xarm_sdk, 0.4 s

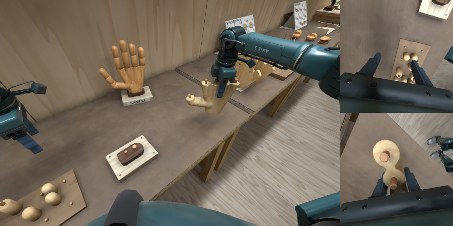R 562 -339 191, 0 -1 -100, -98 22 0, 38. L 459 299 200, 0 0 -100, -90 -43 0, 72. Base. Camera 110 -20 556, 70 -17 -69, -24 -97 0
right.set_servo_cartesian([562.1, -338.9, 191.0, -179.9, -0.4, -102.7])
right.set_gripper_position(292)
left.set_servo_cartesian([458.7, 299.1, 200.1, -180.0, -0.1, -64.5])
left.set_gripper_position(560)
base.move(0.0, 0.0, 0.0)

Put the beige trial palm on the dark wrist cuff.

right.set_servo_cartesian([559.6, -329.9, 193.3, -179.9, 0.1, -101.7])
right.set_gripper_position(0)
left.set_servo_cartesian([458.5, 299.2, 200.2, -180.0, -0.1, -64.5])
base.move(0.0, -0.2, 0.0)
